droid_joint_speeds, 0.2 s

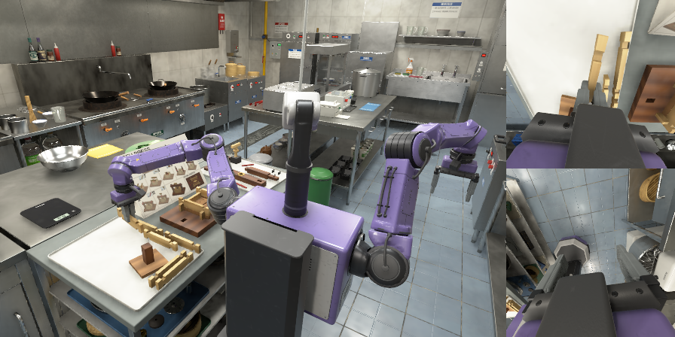R joints 153 -8 -29 77 49 -99 4, 528 -363 298, 0 0 -100, 0 -100 0, 94. L joints 115 37 -101 107 101 -96 -35, 9 662 117, 0 1 -100, 99 -17 0, 11. Torso joints 680. Base. Camera -628 -271 805, 78 47 -42, 52 -85 2

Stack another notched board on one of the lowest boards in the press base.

[0.01, 0.00, 0.00, 0.00, 0.00, -0.01, 0.00, 0.00, -0.07, -0.36, 0.05, 0.03, -0.02, -0.17, -0.22, 1.00, -0.003, 0.000, 0.000, 0.00]
